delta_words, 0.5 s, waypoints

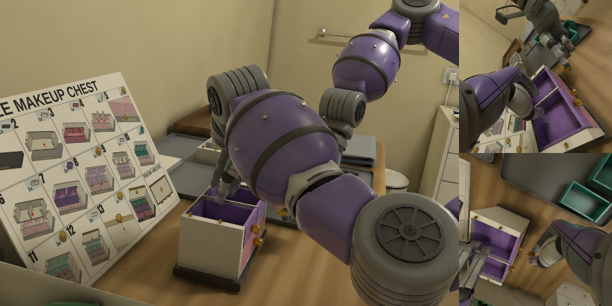R 130 336 720, -49 34 -80, 12 94 32, 2, tips 15 35 124, 16 58 125, 7 45 63, -11 43 56. L 19 309 708, -25 97 8, -29 0 -96, 30, tips 15 -24 124, 21 -69 125, 4 -69 125, -13 -70 122. Base. Camera 426, 3 32 95, 100 -9 0

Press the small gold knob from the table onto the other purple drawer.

R left 18 down 4 away 3 cw 1 close 2t501512496i502487496m500500500r500500500 L left 1 down 25 tipaway 0 open 1t500500500i501500500m500501500 B500500500
